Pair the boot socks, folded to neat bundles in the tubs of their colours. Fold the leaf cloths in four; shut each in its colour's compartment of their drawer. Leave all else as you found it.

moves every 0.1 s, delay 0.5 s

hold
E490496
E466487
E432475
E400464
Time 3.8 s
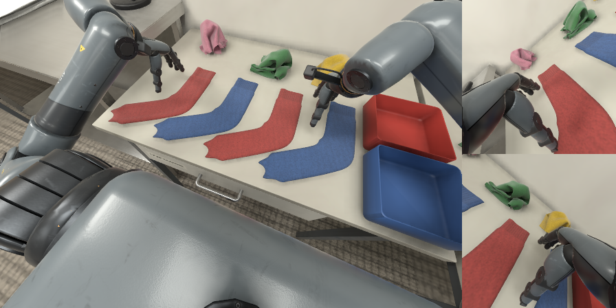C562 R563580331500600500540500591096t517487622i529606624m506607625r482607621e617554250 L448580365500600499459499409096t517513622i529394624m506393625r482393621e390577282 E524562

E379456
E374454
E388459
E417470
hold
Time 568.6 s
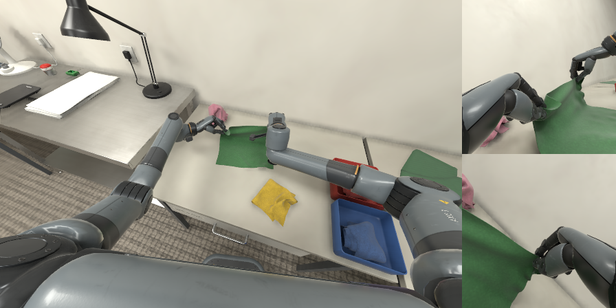C552 R548621383521588543514453587000t519547621i524557625m506544623r486543556e600579278 L490631389579561502454561436000t516462625i524449625m506451624r486457556e431601288 E506552

R499517484503500499500 L499509489508509505500
R499516484503500500500 L498507489507508504500
R498515485502500500500e502505493 L498507489506508504500
R498515485502500500500e501504494 L499507489506508504500
R498514485503500499500 L499507489506508504500
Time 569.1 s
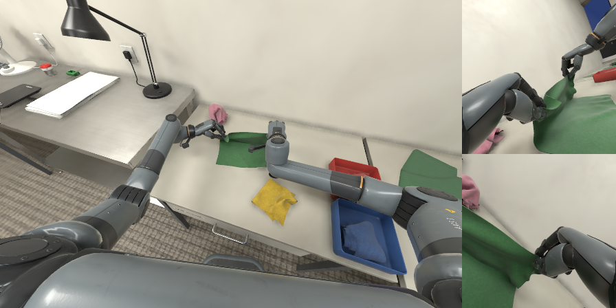C552 R547624373522585548513449585000t519546621i524557625m506544623r486543556e603581274 L489633382574567502440567456000t516462625i524449625m506451624r486457556e429602286 E506552

R498515484 L499507489506508503500
R498515484502500500500 L499507489506508503500
R499515484502500500500 L499506490505508503500
R499512486502500500500 L499505491504507503500
R498511487 L499505493504506503500
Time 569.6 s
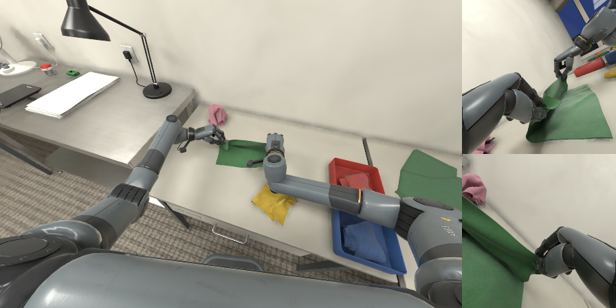C552 R546633364523582552513445582000t519546621i524557625m506544623r486543556e604585269 L489638376569572500430567474000t516462625i524449625m506451624r486457556e428602287 E506552

R498508490501500500500 L499504494503505502500
R499506493501500499500 L500502495502504501500
R500503497 L500501497
L500501500501501500500
R500500500 L500500500
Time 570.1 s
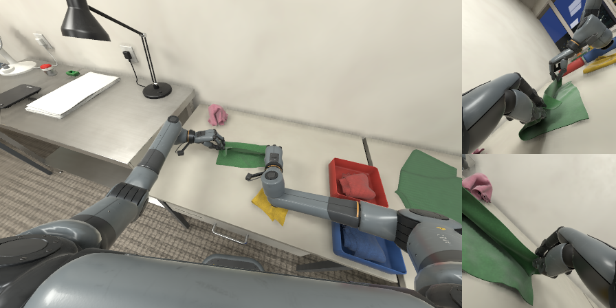C552 R545640357523580555512442580000t519547621i524557625m506544623r486543556e604589264 L488641371565576498424565491000t516462625i524449625m506451624r486457556e428601287 E506552

hold
hold
hold
R498502496499500501500 L497502496501503501500
R497504494497500501500 L495503494502506501500
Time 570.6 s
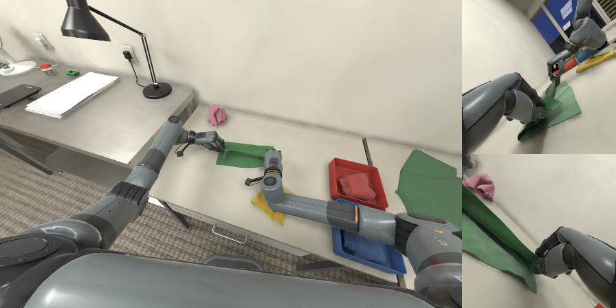C552 R545642354524580556512441580000t519547621i524557625m506544623r486543556e603591263 L488643369564577498423564496000t516462625i524449625m506451624r486457556e428601288 E506552

R498504495497500501500 L497502495
L499500498
L500500499500501500500
L500499500
hold
hold
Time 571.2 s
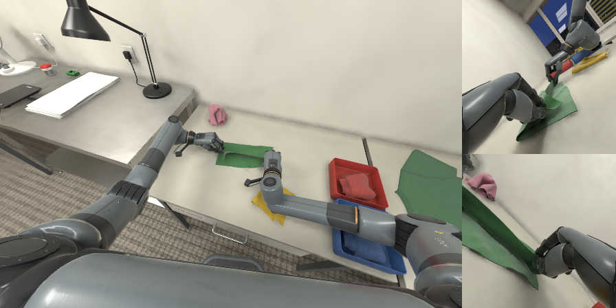C552 R544644352523581553513443581000t519547621i524557625m506544623r486543556e603591262 L487643367563577496423563501000t516462625i524449625m506451624r486457556e428600288 E506552

R500499500m500487491
Rt501520489i499484493m500492494r500499502e501497503
R500499500499500500500t499501499i500495498m500507500r500499505
R500499500t497485502i500505499m500517501r500497508
Rt497482502i501506499m500519502r500499506
Rt496481503i501506500m500519503r500499505
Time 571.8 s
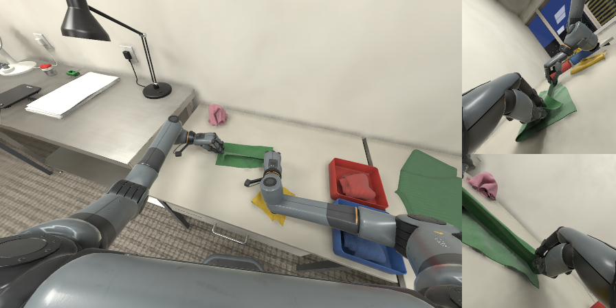C552 R544644352522582553513444582000t519547621i524557625m506544623r486543556e603591262 L487643367563577495423563502000t516462625i524449625m506451624r486457556e428600289 E506552

Rt497487501i500503500m500508501r500500503
Rm500501500r500499502
Rm500497500
hold
Rt499500500
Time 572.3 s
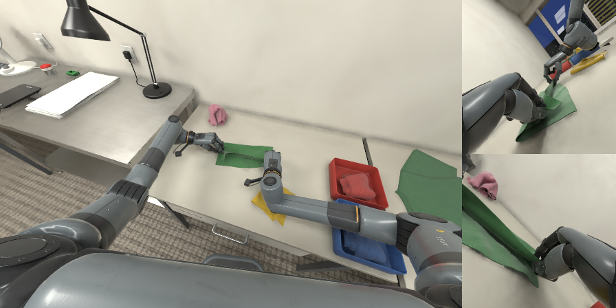C552 R544644352522582552513445582006t518537623i525561624m506558623r487541563e604590263 L487643367563577495423563502000t516462625i524449625m506451624r486457556e428600289 E506552

R500500498t500505499i500499500m500498499
R500500493499500500500t500502500i500500501m500501500
R500499488t500503500i500500501m500499500
R500499484499500500500t500507499i500497499m500496499r500500498
R500499483498500500500t499501500i500501499m500501500r500500501
R501498484498500500500t498498501r500500501
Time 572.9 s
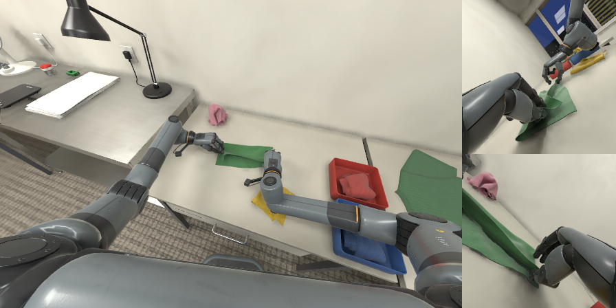C552 R543643352522582552513444582022t517525623i525564624m506564625r487540566e604590263 L487643367563577495423563502000t516462625i524449625m506451624r486457556e428600289 E506552

R502496487498500500500
R503492490497500501500t497496501
R504487492496499502500t497496501i500500501e511488497
R504483494496499502500t496496500
R504481495496499502500
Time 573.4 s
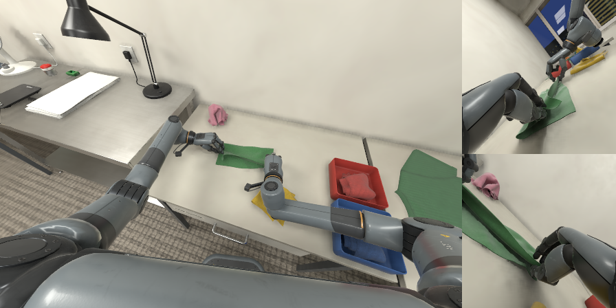C552 R543643346522583550513446583012t519533622i525562624m506561624r487540566e605590260 L487643367563577495423564502000t516462625i524449625m506451624r486457556e428600289 E506552

R505482495496499502500t495496500
R506483496497499502500t494496501
R506483496497500501500t493495501
R506483497497500501500
R506484498497500501500t492496500e508487499
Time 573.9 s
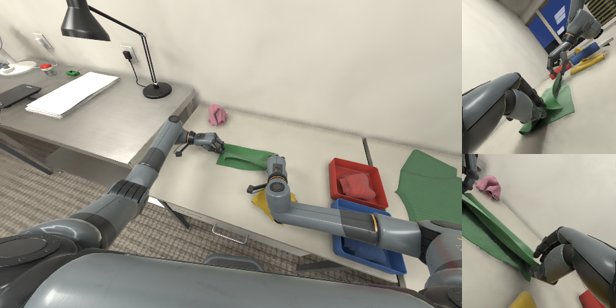C552 R544638341519587546513451586018t519530624i525565625m506564624r487540567e610587258 L487643367564577495423564502000t516462625i524449625m506450625r486457556e428600289 E506552

R506487498e507487500
R506490498499500500500t491496499
R505493499499500500500t490496499
Rt489496499
hold
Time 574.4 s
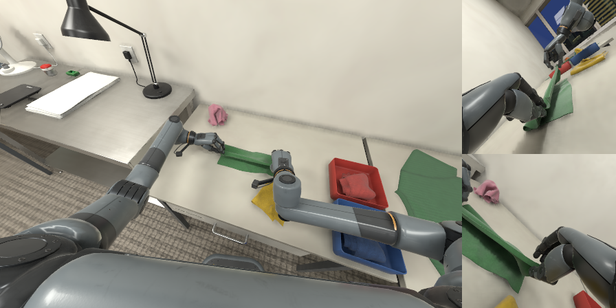C552 R545629339515590541514457589019t519529624i525565625m506564624r487540567e614581256 L488643367564577495423564503000t517459624i524447626m506451625r486457556e428600289 E506552

Rt488496499
hold
R504499500t487495499m500501500
R503501502
R501503505500502499500t487494499i500502499m500502500
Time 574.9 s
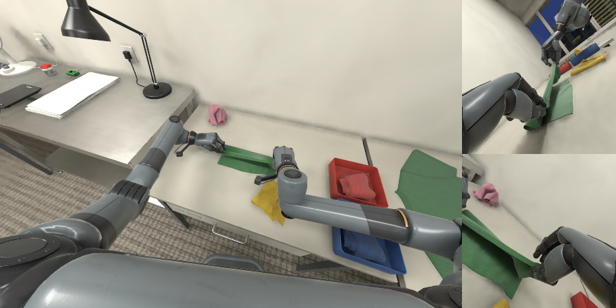C552 R545625338513591539514459590019t520529624i525565625m506564624r487540567e616578256 L488643366564577494423564503000t517458624i524446626m506450625r486457556e429600289 E506552

R500504507t487494499
R499504508500502499500t488493499i500503500m500502500
R500504509500503500500
R501503509500503500500t492491499i500505500m500505500
R502503509500503500500t494491500
R504502510t496491500i500504500m500505500
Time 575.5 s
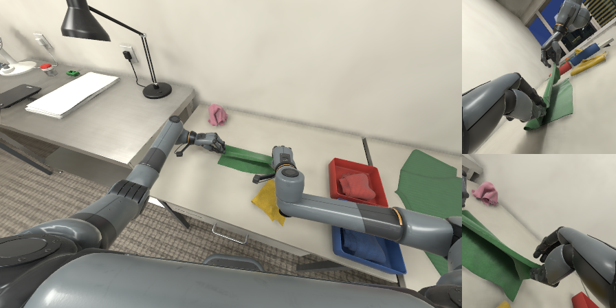C552 R545626340513591539516459590022t516527623i525565624m506566624r487540567e615579257 L488643366564577494423564503000t517458624i524446626m506451625r486457556e428600289 E506552

R504501510500502499500t497487499i501508500m500508500
R504501510500503499500t498491499i500505500m500505500
R504501510t498488499i501509500m500508500
R504501508500502500500t499493499i500504500m500504500
R503500506t499489499i501508500m500508500
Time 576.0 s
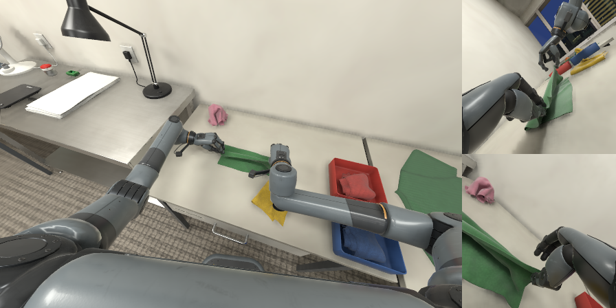C552 R544628344515591539520459589035t511520623i526571624m506571624r487540567e611583260 L487643367564577495423564502000t517458624i524447626m506451625r486457556e428600289 E506552

R502500504t499492499i501506500m500506500
Rt499494500
R501500501t499498500
R501499501t498500500
Rt498502500
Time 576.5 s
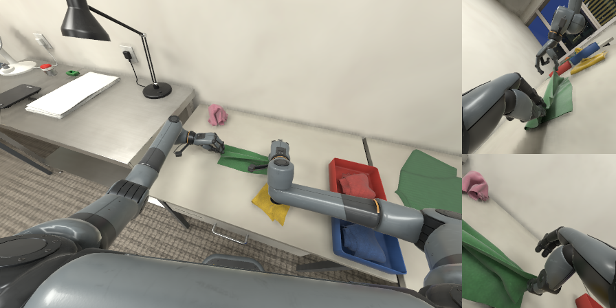C552 R546629349517591538524459588057t514507623i527580624m506581625r487540567e609584262 L487643367563577495423564502000t517458624i524447626m506451625r486457556e428600289 E506552

Rt498503500
Rt498503500
Rt498503500
Rt498502501
Rt498502501
hold
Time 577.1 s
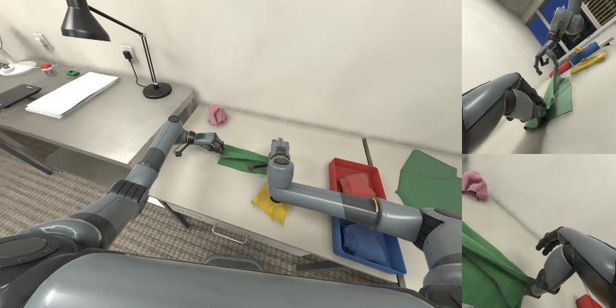C552 R546629350517591538524459588067t516502623i527586624m506586625r487540567e609584263 L487643367563577495423564502000t517458624i524447626m506451625r486457556e428600289 E506552

hold
R502496503 L501497503498497499500
R503493506t497500499e502494504 L502493505496495499500
R504490510e502492506 L504490507494493498500
R505488513 L505488509492491497500
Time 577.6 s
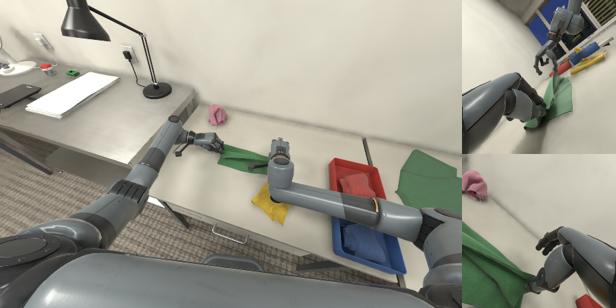C552 R546629350517591538524459588062t517507624i527586624m506586625r487540567e609584263 L487643367563577495423564502000t517458624i524447626m506451625r486457556e428600289 E506552

R506487514 L505487510491490496500
R507488514t498499500 L505488510492490497500
R507488514 L505490510492491497500e497501497
R507489514500500500500t499498500 L505490511492491496500
R508488514 L505489512492491496500
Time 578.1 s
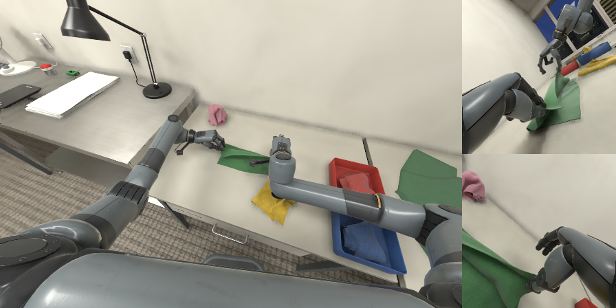C552 R547626353517591538524459588061t516508624i527586624m506586625r487540567e609582264 L489640369566575495425565492000t516458624i524447626m506451624r486457556e428601288 E506552

R508489514 L506490511493492496500
R508490514 L506490511493492496500
R508490515e501491506 L505492512493492496500
R508493516 L504495512493493497500
R507497517 L504498513492493497500
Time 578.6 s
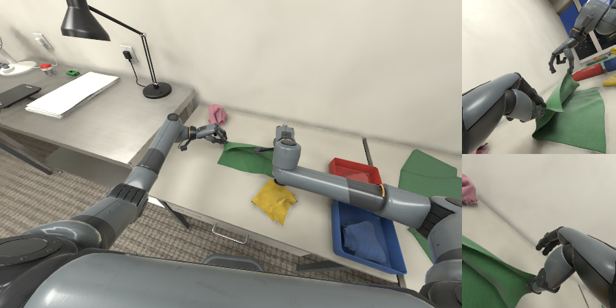C552 R551620361517591538524459588062t516507624i527586624m506586625r487540567e610579267 L492634375571570495432567469000t516458624i524447626m506452624r486457556e428602287 E506552

R507501519t499500499 L505501514493494498500
R507503520 L505503515493494498500
R506504520 L504503515493494499500
R505504517 L503504513494495499500
R502502508500500500500t498500500 L501502506498498500500
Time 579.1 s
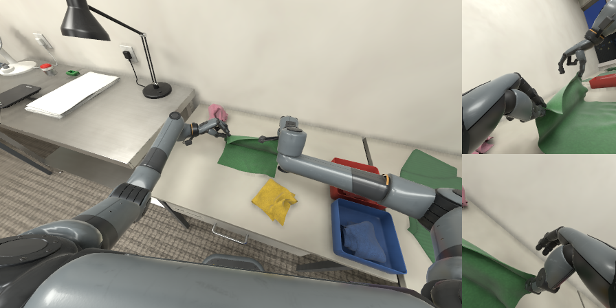C552 R555615369517591538524459588063t517507624i527586624m506586625r487540567e610575269 L495629382576564496442565451000t516458624i524447626m506452624r486457556e430602287 E506552

R499501498t498500501 L499501499502501501500
R496500488 L496499491506504501500
R495500481e506498493 L495499485508506502500
R495501480t499501500 L495500484509508503500
R495504482 L496502486509509503500
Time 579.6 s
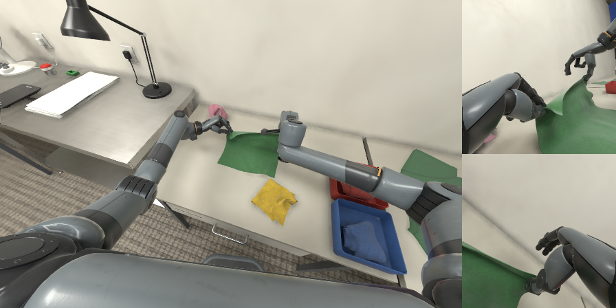C552 R558617379517591538524459588062t517507623i527586624m506586625r487540567e607575273 L497631389579561495450560438000t516458624i524447626m506452624r486457556e434599292 E506552

R496510485 L497505490509510503500
R496514487 L497508491509510504500
R496514487 L497508491509510504500
R496513487 L497508490507509503500
R496512487 L497506490506508503500
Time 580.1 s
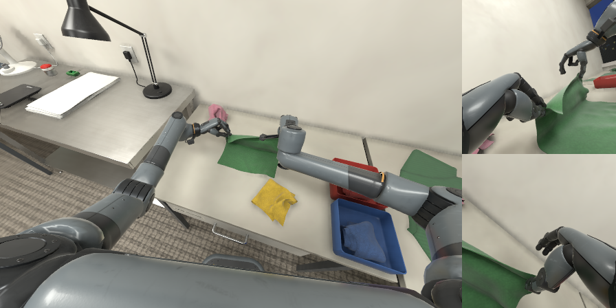C552 R556617372517591538524459588062t517507624i527586624m506586625r487540567e609576271 L495631383576565496442565451000t516458624i524447626m506452624r486457556e432600290 E506552

R496513487t498499500 L497506491506507503500
R496514487 L497506491506507503500
R496513487e501503496 L497506490505507503500
R496513487 L497506491505507503500
R496513487 L497506491505507502500
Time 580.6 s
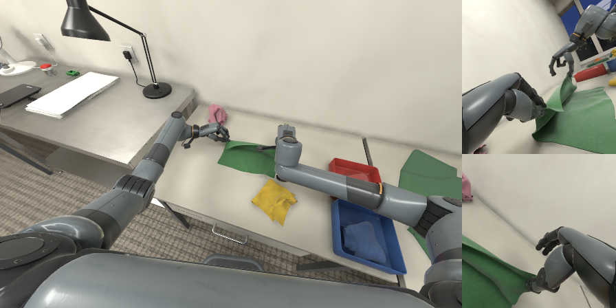C552 R554624364517591538524459588061t517508624i527586624m506586625r487540567e609579267 L494636378571570493432567472000t516458624i524447626m506452624r486457556e432598292 E506552

R496514487 L497505492505506502500
R496514487 L497506492505506502500
R496513486 L498506491505506502500
R496512486t499499499 L498505491505506502500
R496509487 L497504492504505502500
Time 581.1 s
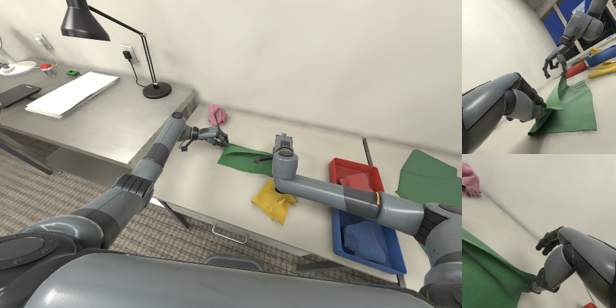C552 R551631357517591538524459588062t516507624i527586624m506586625r487540567e609582264 L492639373567574492426566488000t516458624i524447626m506451624r486457556e432598292 E506552

R496506488 L497503493503504501500
R497505490 L498503493
R498503493 L498502495501501500500
R499501496
hold
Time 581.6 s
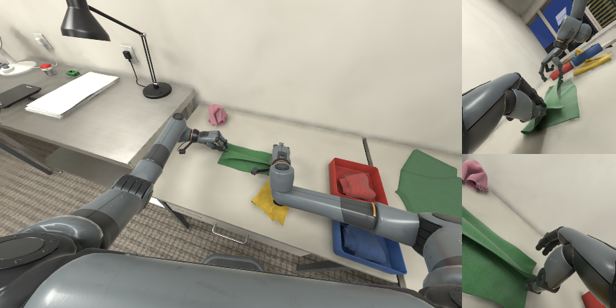C552 R549638350517591538524459588062t516507623i527586624m506586625r487540567e609586261 L491642368563577492423564503000t516458624i524448626m506451624r486457556e431598292 E506552

L500500500
Rt499500501
R500500500
hold
hold
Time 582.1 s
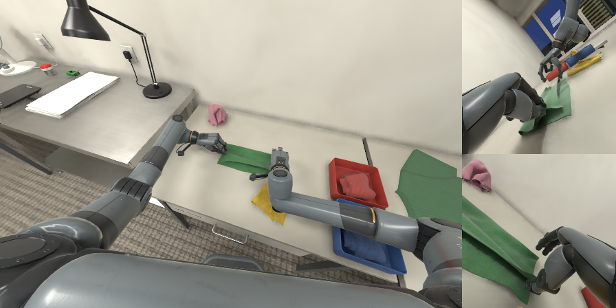C552 R548640346517591538524459588062t517507623i527586624m506586625r487540567e609587259 L490643366563577492423563507000t516458624i524448626m506451624r486457556e430599290 E506552

Rt500499500
Rt500501500i500499500m500499500
R500500500497500501500t500502500i500497500m500498500r500500499e502496503
R500501500495500503500t500509499i500494500m500495499r500500498e503494503
R500501501492500504500t499502499i500497500m500497500r500501500
R501502501490500504500t499505500i500496500m500496500
R501502500489500504500t500515498i499490499m500490499r500500498
R500502500489500505500t499504500i500495500m500496500r500499500
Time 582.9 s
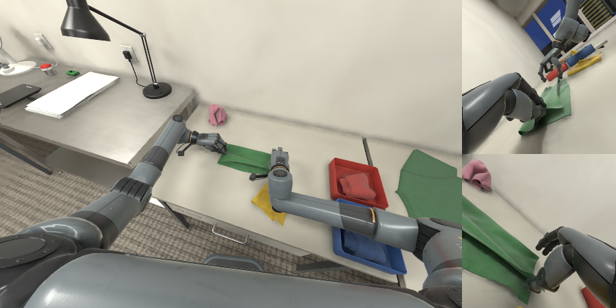C552 R548640346517591537524460588061t517508624i527586624m506586625r487540567e608587259 L490643366563577492423563506000t516458624i524448626m506451624r486457556e430599290 E506552

R500501500489500505500t499501500i500499500
R500502500489500505500t500506499i500496500m500496500r500500499
R500502500489500504500t499499500i500500501m500500501r500500501
R500502500489501504500t500508499i500495500m500495499r500501499
R500501500489501504500t499498501i500499500m500499500r500500502
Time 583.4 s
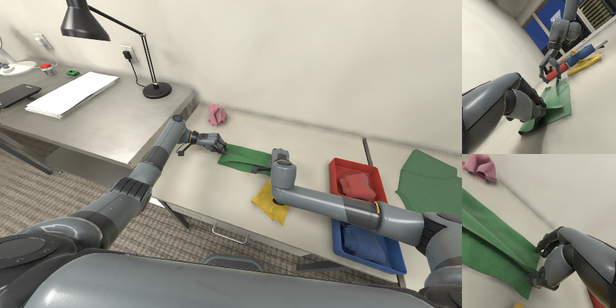C552 R548641346510597521527477593038t518522623i526575624m506576624r487541565e609585261 L490643366563577492423563506000t516458624i524448626m506451624r486457556e430599290 E506552

R500502500489500504500t499501500i500497499m500498499r500500501e499493508
R500502500490500503500t500511498i499493499m500493499r500500499
R500502500492501503500t499501501i500496501m500496501r500500501
R500501500494501503500t499498501i500498501m500497501r500500501
R500500500495500502500t499500500i500499500m500499500r500500501
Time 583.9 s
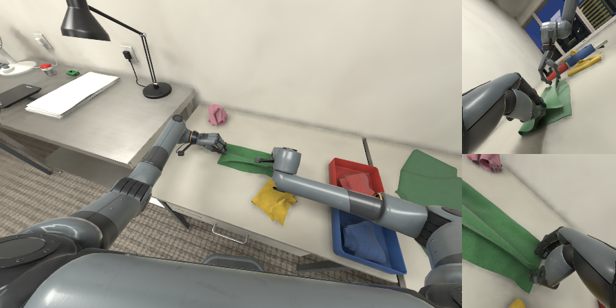C552 R547643346501600501529499596031t518525623i526573625m506573624r487540565e609582263 L490643366563577492423563506000t516458624i524448626m506451624r486457556e430599290 E506552

Rt499497500i500500499m500499500
Rt499497500i500501500
Rt499495501
Rt500496501
hold
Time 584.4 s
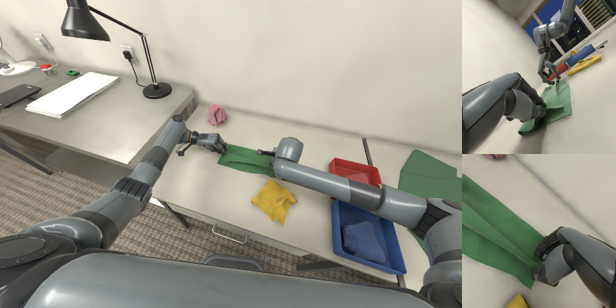C552 R547644345495599485529515594024t517527623i525568625m506568624r487540567e609580266 L490643366563577492423563506000t516458624i524448626m506451624r486457556e430599290 E506552

hold
R501500499t499499500
Rt499500500
R501500500
hold
Rt499501500
Rt498501500
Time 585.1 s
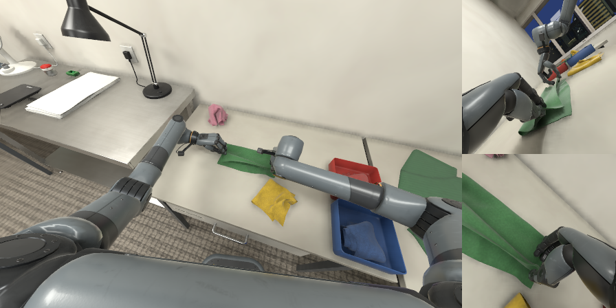C552 R547644345495599484529517594028t517524624i525568625m506568624r487540567e609580267 L490643366563577492423563506000t516458624i524448626m506451624r486457556e430599290 E506552

R500503499
R500507499
R500509499
R500508499
R500508498m500501500
R499509497499500500500
hold
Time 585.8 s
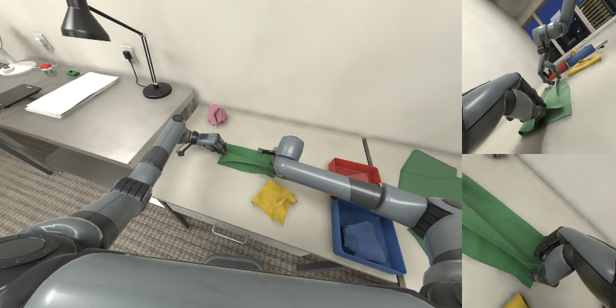C552 R547644345495599484529517594026t517526624i525568625m506568624r487540567e609580267 L490643366563577492423563506000t516458624i524448626m506451624r486457556e430599290 E506552

R500510497m500502501
Rt500499500i500503501
R500510496m500503501
Rm500504502
Ri500505502
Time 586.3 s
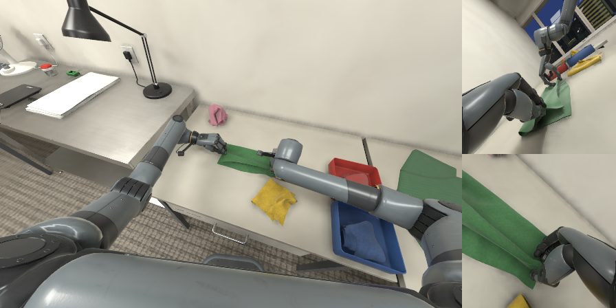C552 R547646346495599485529515594024t516526624i525566624m506567624r487540567e608582267 L490643366563577492423563506000t516458624i524448626m506451624r486457556e430599291 E506552

R500511496m500504502
Ri500505502
Ri501506502m500504502
Rt499500499m500505502
Ri501506501
R500511496t499497500i501510501m500508502
R499510495t500496500
R499510495t500493500i501513500m500511501
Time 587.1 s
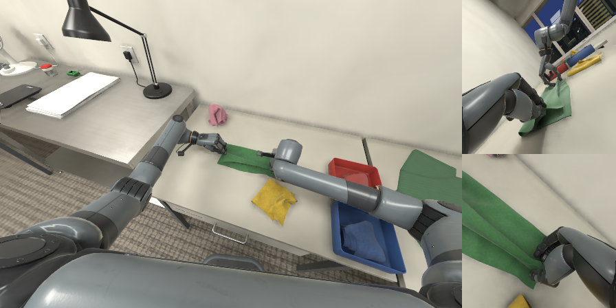C552 R547646346495599486529514594025t517525624i525566625m506567624r487540567e608582267 L490643366563577492423563507000t516458624i524448626m506451624r486457556e430599291 E506552

R499510495t500494500i501513500m500511501
R499509495t499493500i501514500m500512501
R500509495t499494500i501513501m500512501
R500509496t499492500i501514501m500513501
R500509496t499493500i501513501m500512502
R500510496t499492500i501514500m500512501
R501510496i501513500
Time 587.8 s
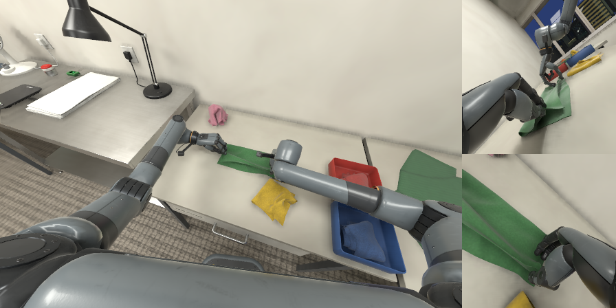C552 R547646345495599486529515594036t517520623i526572624m506572624r487540567e608582267 L490643366563577492423563507000t516458624i524448626m506451624r486457556e430599291 E506552

R501510495t498489500i501515499m500512501
R500509495i501515500
Rt497488500m500509502
R501510497m500507502
Rt496487499i501512499m500505502
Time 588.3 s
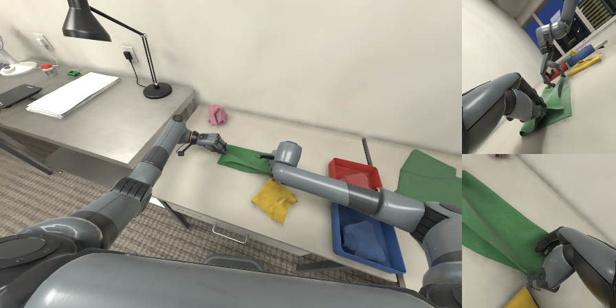C552 R546646343495599487530514594051t518514623i527580624m506582624r487540567e609582266 L490643366563577492423563507000t516458624i524448626m506451624r486457556e430599291 E506552

Rt496486499
Rt495486499m500504502
Rt498499500i500502500m500500501
Rt500510499i500495500m500495500r500500497
Rt501519497i499490499m500491499
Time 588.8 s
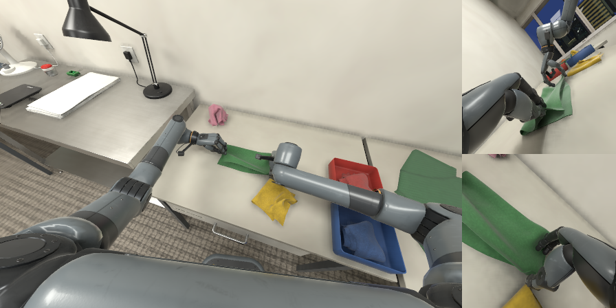C552 R546646342495599487530514595057t518513623i527585625m506587624r487540567e609582265 L490643366563577492423563507000t516458624i524448626m506451624r486457556e430599291 E506552

Ri499490499m500491499r500500497
Rt499508499i499492500m500493500r500500497
R501509496i500495500m500496500r500500497
Rt499499501i500496501m500497501r500500497
Rt499497501i500498501m500499501r500500497
Rt499497501
Rm500500501r500501499
